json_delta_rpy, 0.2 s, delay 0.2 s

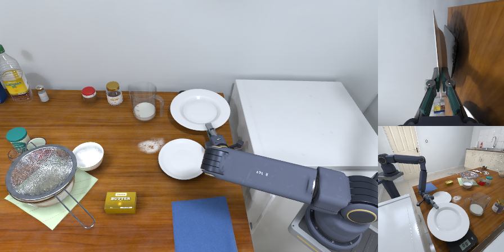R 634 -165 65, 84 -53 -10, -9 5 -99, 3. Camera 219 478 884, 43 -53 -73, -73 -68 6

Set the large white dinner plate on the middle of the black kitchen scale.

{"arm": {"position": {"x": 10.9, "y": -7.2, "z": -10.5}, "grip": 0.00}}
